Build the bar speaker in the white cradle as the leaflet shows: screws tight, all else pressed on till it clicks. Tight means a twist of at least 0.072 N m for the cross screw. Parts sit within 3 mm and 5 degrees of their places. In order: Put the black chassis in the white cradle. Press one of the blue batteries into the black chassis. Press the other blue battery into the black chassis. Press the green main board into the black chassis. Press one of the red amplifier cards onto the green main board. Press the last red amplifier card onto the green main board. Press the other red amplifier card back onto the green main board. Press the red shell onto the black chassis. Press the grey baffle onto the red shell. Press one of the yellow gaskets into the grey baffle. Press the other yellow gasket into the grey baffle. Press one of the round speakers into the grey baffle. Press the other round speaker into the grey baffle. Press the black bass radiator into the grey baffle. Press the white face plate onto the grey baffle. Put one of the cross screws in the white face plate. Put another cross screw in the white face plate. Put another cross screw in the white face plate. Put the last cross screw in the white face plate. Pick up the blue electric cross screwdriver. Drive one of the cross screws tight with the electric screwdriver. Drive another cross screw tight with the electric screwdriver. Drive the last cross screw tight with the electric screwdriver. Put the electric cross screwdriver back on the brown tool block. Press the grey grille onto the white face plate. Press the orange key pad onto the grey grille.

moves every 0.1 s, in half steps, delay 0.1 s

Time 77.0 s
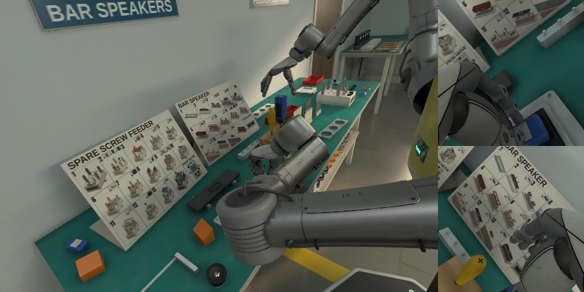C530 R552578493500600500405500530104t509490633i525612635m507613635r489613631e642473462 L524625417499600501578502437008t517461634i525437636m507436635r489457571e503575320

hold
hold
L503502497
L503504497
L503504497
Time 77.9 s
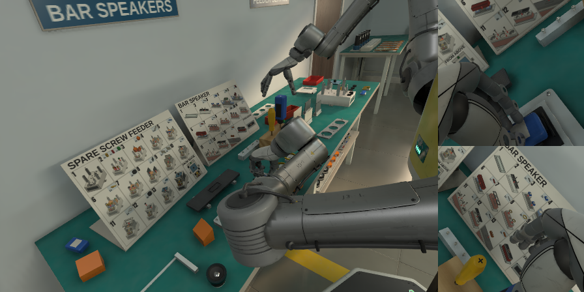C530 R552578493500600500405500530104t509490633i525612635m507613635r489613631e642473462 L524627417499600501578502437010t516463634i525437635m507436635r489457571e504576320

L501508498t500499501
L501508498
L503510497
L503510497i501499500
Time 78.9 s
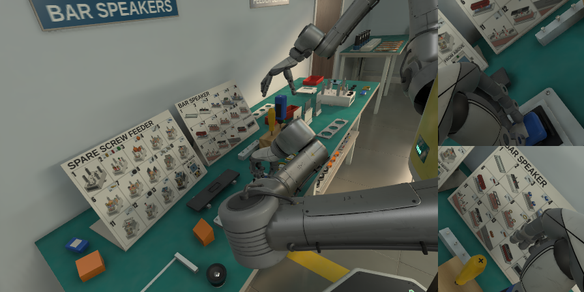C530 R553578493500600500405500530104t509490633i525612635m507613635r489613631e642473462 L524627417498600502578502437011t516464635i525437635m507436635r489457571e504577320

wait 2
L501512498t501495499i500499501
L501514498
L501516498t501495498m501500501
Lt501494498m500500501
Li501498501
hold
Lt501492498i501497501
Li501496501m500498500
L503512497t501494498i501495501m500496500
L503504497t501493498m500497501
L500498497t501497498i501492501m500495500
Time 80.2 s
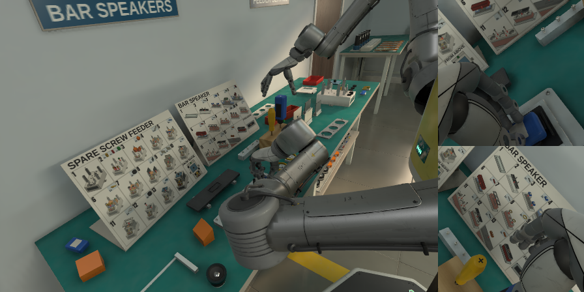C530 R552578493500600500405500530104t509490633i525612635m507613635r489613631e642473462 L524627417498600502578502437011t516463634i526436635m507434635r489457571e504577320

L498494499t500499499i501491501m500496500
L501492498t500502500i501491501m500496500
L503492497t498509501i500495499m500495500
Lt498513501i499496499m500493500
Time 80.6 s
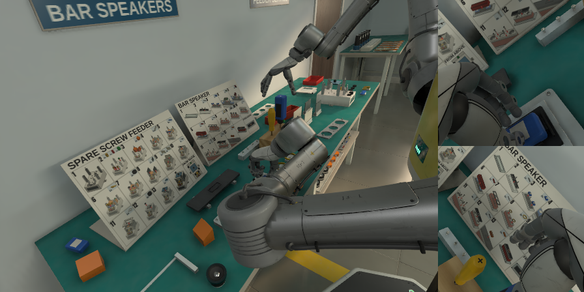C530 R552578493500600500405500530104t509490633i525612635m507613635r489613631e642473462 L524626417499600501578502437020t516464633i527426636m507429635r489457571e504577320

Lt498514501i499494499m500491500
Lt498511500i499493500m500492500
Li500495500
L501498498
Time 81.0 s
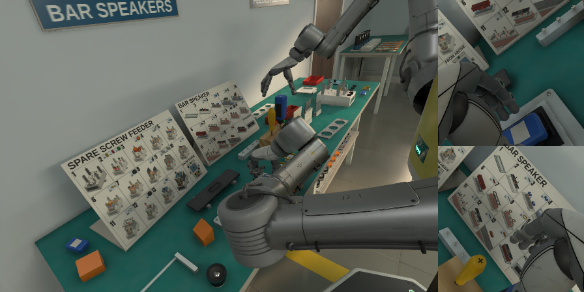C530 R552578493500600500405500530104t509490633i525612635m507613635r489613631e642473462 L524626417499600501578502437044t514479634i525419635m507419635r489457571e504576320

Lm500499500
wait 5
L500504497
L500508497
L500512497
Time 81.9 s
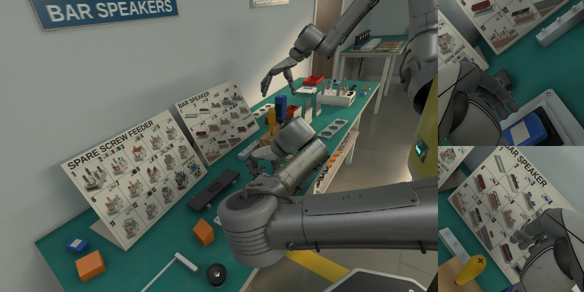C530 R552578493500600500405500530104t509490633i525612635m507613635r489613631e642473462 L524627417499600501578502437045t514480634i526418635m507418635r489457571e504577320

L501514498
L501514498e502502501
L500512497
hold
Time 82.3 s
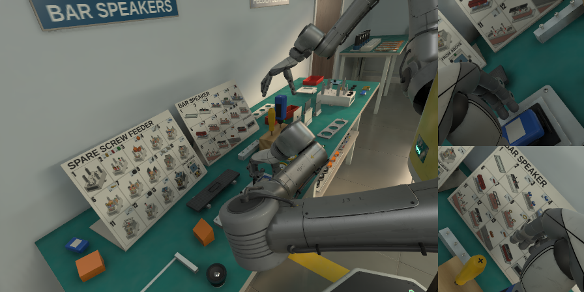C530 R552578493500600500405500530104t509490633i525612635m507613635r489613631e642473462 L524630417499600501578502437045t514480634i526418635m507418635r489457571e504578320

hold
hold
Lt500497500i500503500m500503500
Lt501496500i500504500m500505500
Li500504500
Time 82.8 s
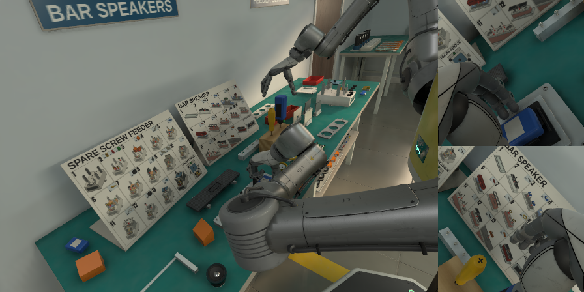C530 R552578493500600500405500530104t509490633i525612635m507613635r489613631e642473462 L523631417499600501578502437042t514479634i526420635m507420635r489457571e504578320

Lt501497500i500504500m500505500
Lt500497500i500504500m500505500
Li500504500m500505500
Lt500502500i500504500m500499500
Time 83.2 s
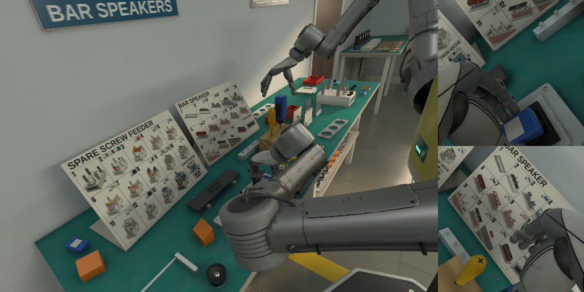C530 R552578493500600500405500530104t509490633i525612635m507613635r489613631e642473462 L523631417499600501578502437034t514476634i526425635m507426636r489457571e504578320

Lt500501500i500499500m500501500
Lt500495500i500501500m500503499r500500499
Lt501490499i499503499m500505498r500500497
Lt501488498i499505499m500506498
Lt501490498r500500497
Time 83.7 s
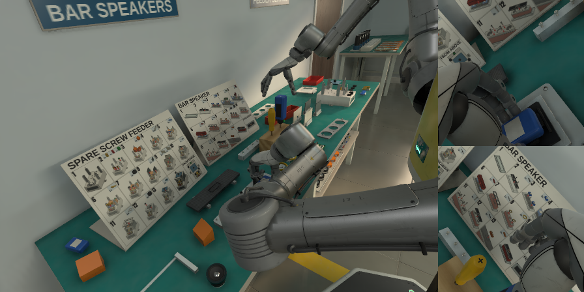C530 R552578493500600500405500530104t509490633i525612635m507613635r489613631e642473462 L523631417499600501578502437032t514475634i525426635m507426635r489457569e504578320

Lt501489498i500506499m500507498r500500497
Lt500489498r500500497
Lt500489498r500500497
Lt500489498i499505499m499507498r500499497
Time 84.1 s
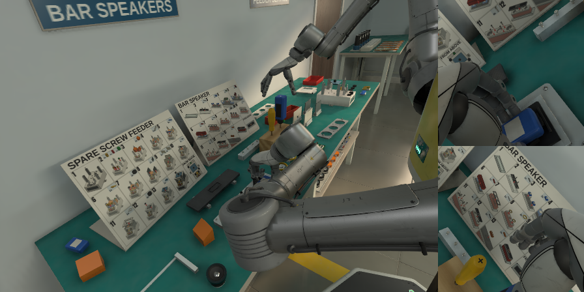C530 R552578493500600500405500530104t509490633i525612635m507613635r489613631e642473462 L523631417499600501578502437032t514475634i526427635m507427635r489457565e504578319

Lt500489498r500499497
Lt500489498r500499497
L501496498t500489498r500499498
Lt500489498
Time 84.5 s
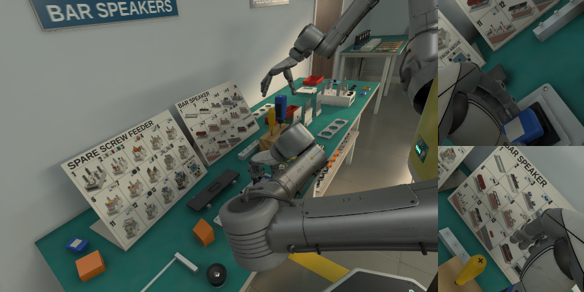C530 R552578493500600500405500530104t509490633i525612635m507613635r489613631e642473462 L523630417499600501578502437032t514475634i525427635m507427635r489455561e504578320

L503494497t500488497r500498499
Lt500488497m500506498
Lt500488497
Lt500489498
Lt500489498
Lt500489498
Lt500489498
Lt500489498
L501498498t500489498
L501500498t500489498
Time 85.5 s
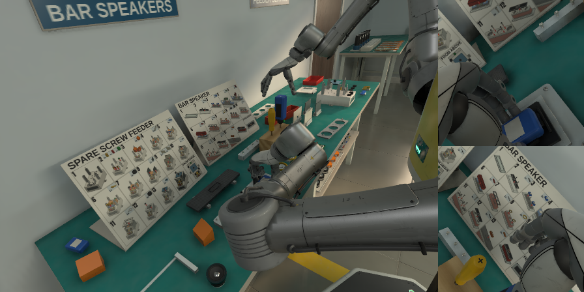C530 R552578493500600500405500530104t509490633i525612635m507613635r489613631e642473462 L523630417499600501578502437032t514475634i525427635m507427635r489453560e504578320

L501502498t500488497
L501502498t500488497
Lt500488497
Lt499488498
Lt499489498
Lt499488498
Lt499488497i500504499
Lt500494499i500502499m500503499
Lt500501500i499500500m500501500
Li500499500m500499500
hold
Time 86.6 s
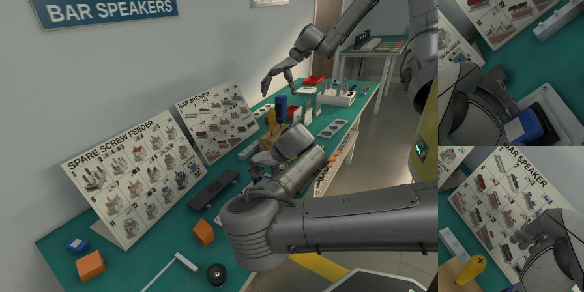C530 R552578493500600500405500530104t509490633i525612635m507613635r489613631e642473462 L523631417499600501578502437034t514476634i525426635m507426635r489453560e504578320

Lt500501500i500499500m500499500
Li500499500m500498500
Lt499505500i500495500m500495500
Lt499506500i500493500m500492500r500502505
Lt499504500i500494500m500494500r500503507
Lt500501500r500503507
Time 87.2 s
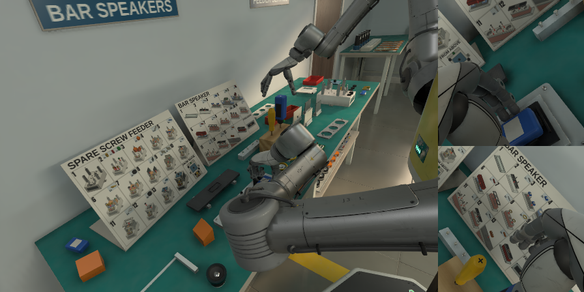C530 R552578493500600500405500530104t509490633i525612635m507613635r489613631e642473462 L524631417499600501578502437046t513482634i525420635m507419635r489455563e504578320

Lt500499500r500501506
hold
hold
Lr500500501
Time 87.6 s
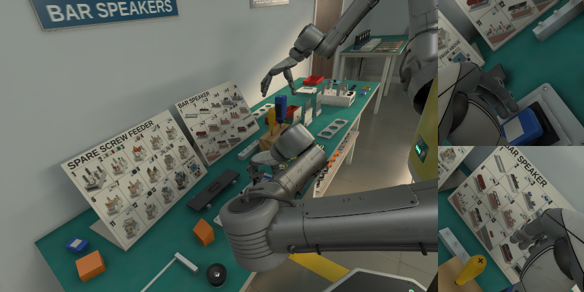C530 R552578493500600500405500530104t509490633i525612635m507613635r489613631e642473462 L524631417499600501578502437047t513481634i525418635m507417635r489457571e504578320

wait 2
L500490497i500499500
L500482497t500501500m500499500
L501474498
L501468498i500499500m500499500
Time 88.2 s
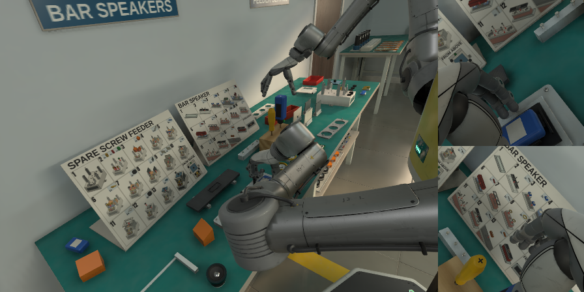C530 R552578493500600500405500530104t509490633i525612635m507613635r489613631e642473462 L523629417499600501578502437048t513481634i525417635m507417636r489457571e504577320

L501460498t500501500
L500456497i500499500m500499500
L500460497i500499500e493472505
L501464498
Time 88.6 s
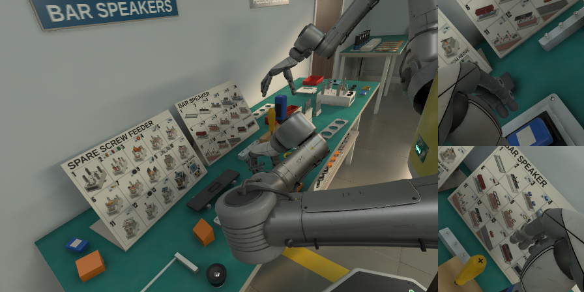C530 R552578493500600500405500530104t509490633i525612635m507613635r489613631e642473462 L523620417499600501578502437050t513482634i526416635m507416636r489457571e503572320

L501472498
L501480498
L501488498
hold
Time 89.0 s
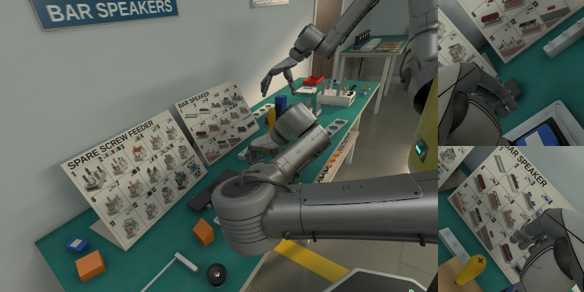C530 R552578493500600500405500530104t509490633i525612635m507613635r489613631e642473462 L523615417499600501578502437050t513482634i526416635m507416636r489457571e502569321

hold
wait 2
R500498497 B500501499
B501502498
R497496497500498500500 B502503496
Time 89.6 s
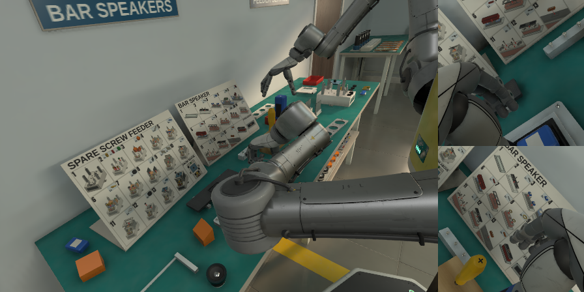C530 R552578493500600500405500530104t509490633i525612635m507613635r489613631e642473462 L523615417499600501577502437050t513482634i526416635m507416636r489457571e502569321

B502503495
R496498499500498500500 L500498497 B502504494
R496498499502496501500 B502505494
R496498499 B503506492
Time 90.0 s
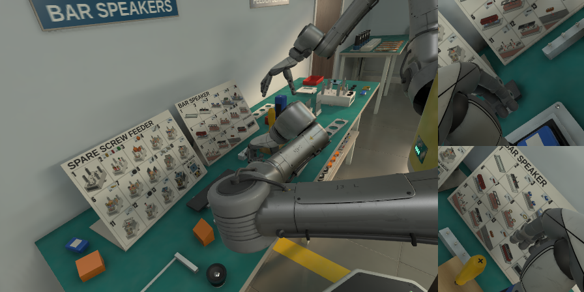C530 R552578493500600500405500530104t509490633i525612635m507613635r489613631e641473461 L523615417499600501576502436050t513482634i526416635m507416636r489457571e500569322

R494496498500496500500 B504507491
R491498498500496500500 B504508490
R489498498500496500500 B504509489
R493496499500496500500 B505509488
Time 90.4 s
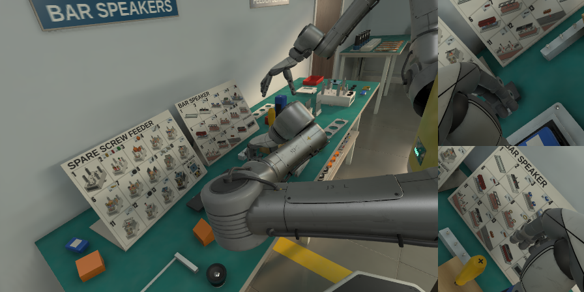C530 R552578493500600500405500530104t509490633i525612635m507613635r489613631e640473458 L523615418499600501574502433050t513482634i526416635m507416636r489457571e497569323

R493496499500494500500 B505510487
R490498499500494500500 B505511486
R487498499502494501500e490510515 B506511485
R486498498502494501500e491512516 B507511485
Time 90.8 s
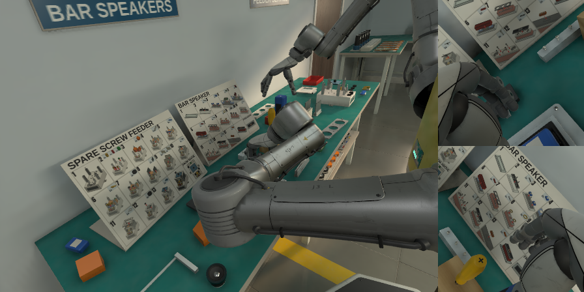C530 R552577493500600500405500530104t509490633i525612635m507613635r489613631e639473454 L522615419499600502571502430050t513482634i526416635m507416636r489457571e492569325

R487498499500494500500e487508512 B507512484
R487498499500494500500e484506510 B506513483
R486496498500492500500 B507514482
R486496498499492502500 B507514482
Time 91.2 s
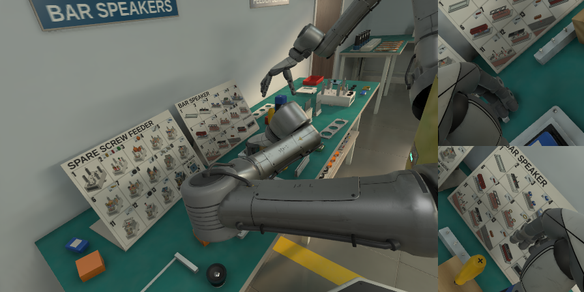C530 R552578493501600500405501530104t509490633i525612635m507613635r489613631e637474451 L522615420499600501568502427050t513482634i526416635m507416636r489457571e487569328

R484498500499492502500 B507514481
R485498502502492501500 B508514481
R486498501502494501500 B508515481
R483498498500492500500 B508515480
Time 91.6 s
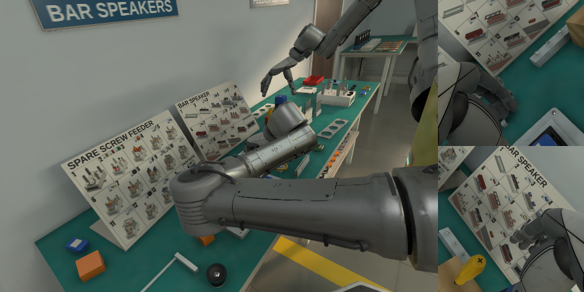C530 R552578493500600500405500530104t509490633i525612635m507613635r489613631e635475447 L521615421499600501564502423050t513482634i526416635m507416636r489457571e481569331

R483496498500492500500e484510512 B508515480
R483496498500492500500e487510515 B508515480
R484498500500492500500 B508516480
R483496498502492501500 B508516480
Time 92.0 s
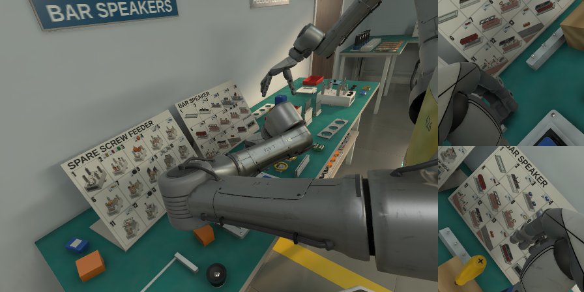C530 R552578493501600500404501530104t509490633i525612635m507613635r489613631e633476444 L521615422499600502559502419050t513482634i526416635m507416636r489457571e475569335

R482498500502492501500 B508515480
R482498500500492500500 B508515480
R486498501500492500500 B508515480
R483496498500492500500e492512515 B508515480
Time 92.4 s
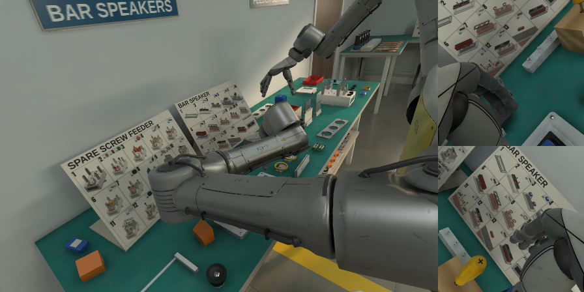C530 R552578493501600500404501529104t509490633i525612635m507613635r489613631e631477440 L520615424499600502553502415050t513482634i526416635m507416636r489457571e470569339

R483496498500492500500e494514516 B508515480
R484498500500492503500e488512514 B507514481
R484498500500494503500e487510512 B507514482
R486496498500494500500e488510514 B507514482
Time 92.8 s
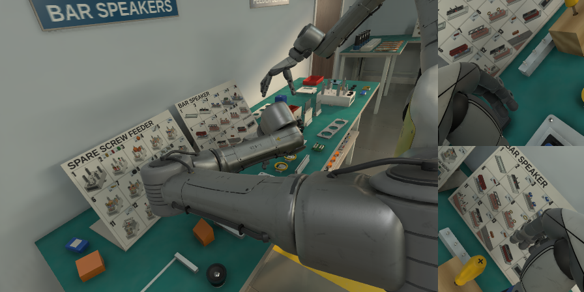C530 R552578493500600500405500530104t509490633i525612635m507613635r489613631e630479437 L520615425499600502549502413050t513482634i526416635m507416636r489457571e465569344

R486498498500492500500e488510514 B507513482
R484496500500492500500e488510514 B507513483
R487498499500494500500e489510512 B506512484
R487496499502496501500 B506512485
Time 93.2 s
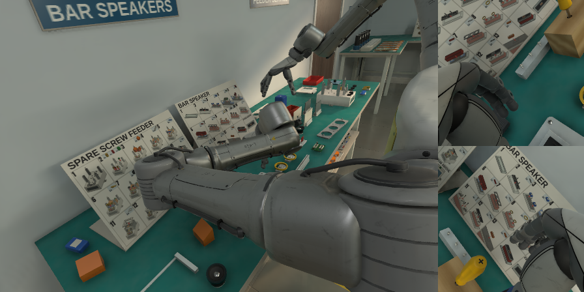C530 R552578493501600500404501530104t509490633i525612635m507613635r489613631e629481435 L520615426499600502544502410050t513482634i526416635m507416636r489457571e460569348

R489498498502494501500 B506511486
R489498498500494500500 B506511486
R489498498500496500500 B505510487
R490496499500496500500 B504509488
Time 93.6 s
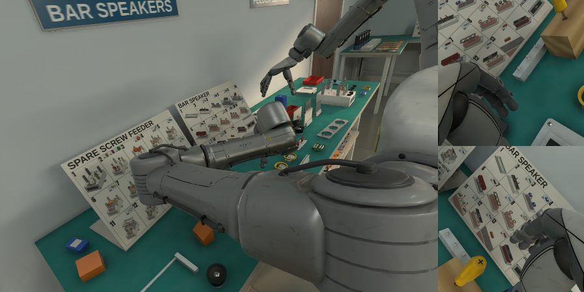C530 R552578493500600500405500530104t509490633i525612635m507613635r489613631e627482432 L520615427499600502540502409050t513482634i526416635m507416636r489457571e457569351

R491496498500496500500e495512512 B504508489
R493496496500496500500 B504507490
R493498499500496500500 B504507491
R493498499 B503506492
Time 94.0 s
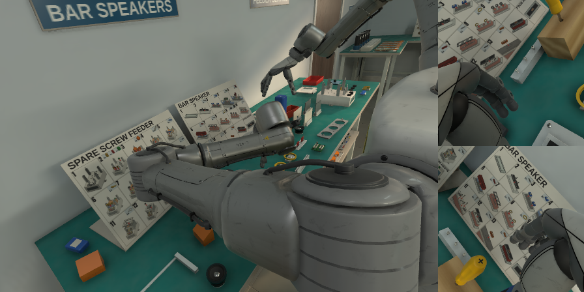C530 R552578493501600500405501530104t509490633i525612635m507613635r489613631e626483431 L520615428499600502538502407050t513482634i526416635m507416636r489457571e455569354

R494498498502498501500 B502505493
R495496496502498501500 B502504495
R498496496500498500500 B502503496
R497498497 B501503497
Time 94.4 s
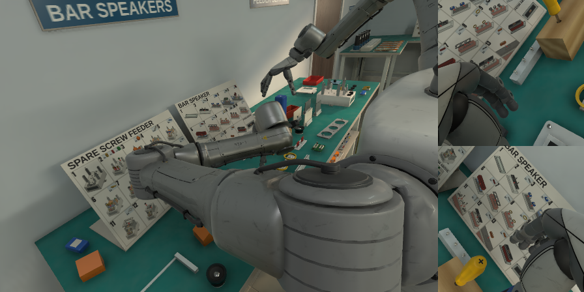C530 R552578493500600500405500530104t509490633i525612635m507613635r489613631e626483430 L520615428499600502536502407050t513482634i526416635m507416636r489457571e453569356

R498498499 B501502498
hold
hold
hold
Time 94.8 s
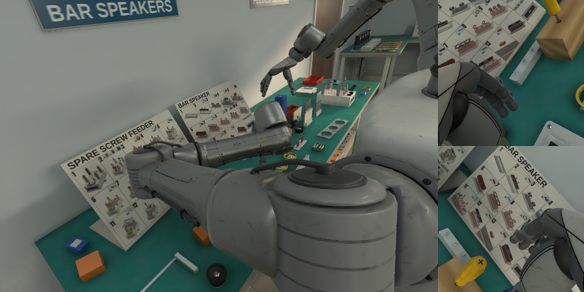C530 R552578493500600500405500530104t509490633i525612635m507613635r489613631e626483430 L520615428500600502536502407050t513482634i526416635m507416636r489457571e453569356

Le497482503
Le494442510
Le494412516
Le500404516
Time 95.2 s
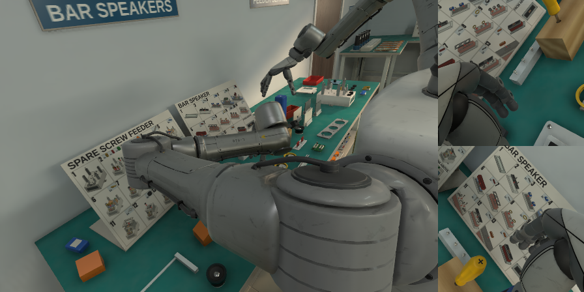C530 R552578493500600500405500530104t509490633i525612635m507613635r489613631e626484430 L520615429499600502536502407050t513482634i526416635m507416636r489457571e452559358

Le507400517
Le515396516
Le522404514
L495494493e516430506
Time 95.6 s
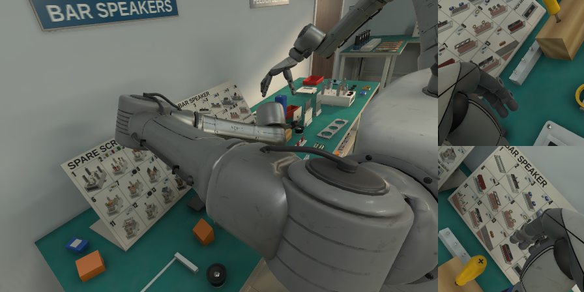C530 R552578493500600500405500530104t509490633i525612635m507613635r489613631e626483430 L520615429499600502536502407050t513482634i526416635m507416636r489457571e455537361

L489496485e500468494
L483496477500502500500
L477496469500504500500
L469496460500506500500
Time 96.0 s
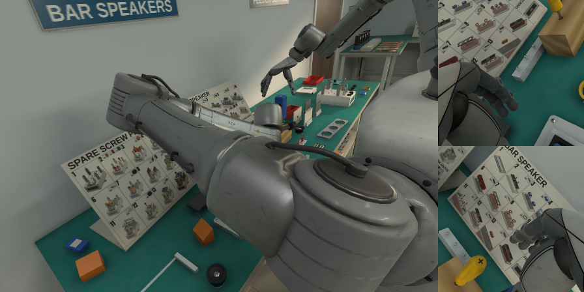C530 R552578493500600500405500530104t509490633i525612635m507613635r489613631e625484430 L516615424499600502534502406050t513482634i526416635m507416636r489457571e452532358

L460496452498506499500
L452494442498506499500e452490445
L448492435500508500500e448486435
L443492429500508500500e445490423
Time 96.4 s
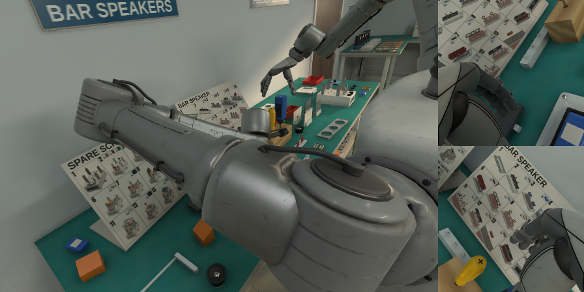C530 R552578493500600500405500530104t509490633i525612635m507613635r489613631e626483430 L507614413500600502529502404050t513482634i526416635m507416636r489457571e442531346

L438494422497508500500e448478414
L435494419497510500500e451474404
L435492422498510499500e452482394
L437494426498508499500e462478395
